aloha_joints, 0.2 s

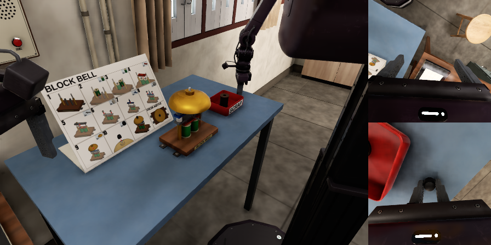R joints 62 82 -130 82 -22 4 -98, 230 -552 835, 0 0 -100, 21 -98 0, 24. L joints -32 125 12 100 -60 24 120, 450 439 1158, 0 0 -100, 0 100 0, 110. Torso joints 919. Base. Camera 180 572 1382, 25 -79 -56, -96 -29 0
[-0.557, 2.174, 0.207, 1.740, -1.054, 0.425, 2.088, 1.00, 1.082, 1.428, -2.263, 1.431, -0.393, 0.066, -1.713, 0.22, 0.919, 0.000, 0.000, 0.000]

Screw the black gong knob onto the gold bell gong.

[-0.556, 2.173, 0.206, 1.740, -1.055, 0.424, 2.088, 1.00, 1.105, 1.461, -2.252, 1.459, -0.426, 0.057, -1.734, 0.13, 0.919, 0.000, 0.000, 0.000]
